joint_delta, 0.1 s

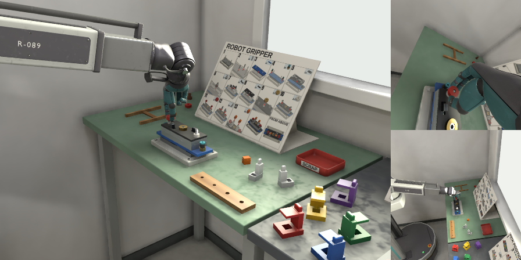R joints 24 78 110 37 -69 -80, 641 -147 96, -1 0 -100, 70 71 -1, 19, tips 14 30 121, 23 65 122, 6 64 122, -8 29 71, -16 30 61. Torso joints 708. Base. Camera -277 -894 529, 75 54 -38, 58 -81 0

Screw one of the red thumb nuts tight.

R473489451417682787484t505523491i499489497m500491496r500499496l501501497
